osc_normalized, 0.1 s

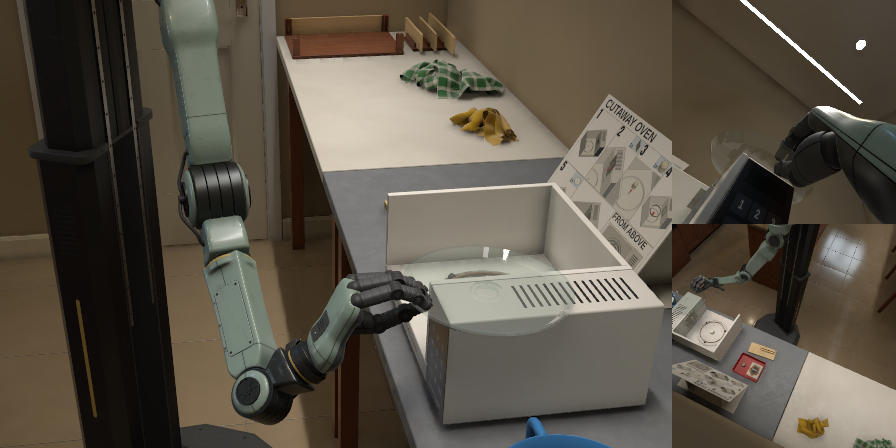R 559 -294 150, 91 42 3, -2 -1 100, 0, tips 19 49 148, 27 68 149, 5 67 149, -16 73 145. Base. Camera 756 -1355 821, -25 85 -45, 96 29 0

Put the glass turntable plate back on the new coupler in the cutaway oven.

[-0.003, -0.002, 0.037, 0.002, -0.034, -0.001, 0.99, 0.000, 0.000, 0.000, 0.000, 0.000, 0.000, 0.000, 0.000, 0.000, 0.000, 0.000, 0.000, 0.000, 0.000, 0.000]
